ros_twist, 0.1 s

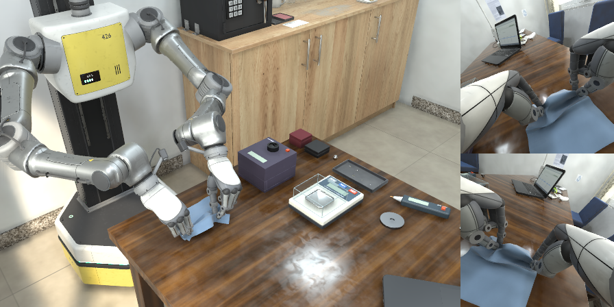R 821 -131 779, 3 27 -96, 100 0 3, 0, tips 17 43 133, 18 57 135, 7 48 68, -11 47 60. L 821 -29 778, 3 -27 -96, -100 0 -3, 0, tips 18 -43 132, 18 -59 133, 7 -49 68, -11 -47 60. Camera 1547 -550 1555, -66 52 -55, 63 77 -3

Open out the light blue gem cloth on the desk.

right_twist: {linear: {x: -0.018, y: 0.001, z: -0.039}, angular: {x: 0.02, y: 0.16, z: 0.02}}
right_gripper: {position: 0.000}
right_thumb: {thumb_x: 0.000, thumb_y: 0.000, thumb_z: 0.000}
right_index: {index_x: 0.000, index_y: 0.000, index_z: 0.000}
right_middle: {middle_x: 0.000, middle_y: 0.000, middle_z: 0.000}
right_ring: {ring_x: 0.000, ring_y: 0.000, ring_z: 0.000}
left_twist: {linear: {x: -0.017, y: 0.002, z: -0.039}, angular: {x: -0.01, y: 0.17, z: 0.04}}
left_gripper: {position: 0.000}
left_thumb: {thumb_x: 0.000, thumb_y: 0.000, thumb_z: 0.000}
left_index: {index_x: 0.000, index_y: 0.000, index_z: 0.000}
left_middle: {middle_x: 0.000, middle_y: 0.000, middle_z: 0.000}
left_ring: {ring_x: 0.000, ring_y: 0.000, ring_z: 0.000}
